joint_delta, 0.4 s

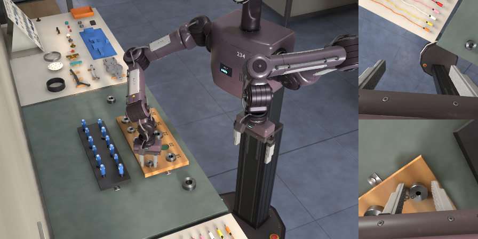R joints 60 41 -83 93 -77 -23 99, 443 -174 15, 0 0 -100, 63 -78 0, 44. L joints 162 47 -147 108 -84 41 129, 429 323 400, 0 0 -100, 0 -100 0, 110. Torso joints 878. Base. Camera 1320 921 1350, -55 -56 -62, -71 70 -1

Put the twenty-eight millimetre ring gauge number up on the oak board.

R499503500502501500498500 B500500500
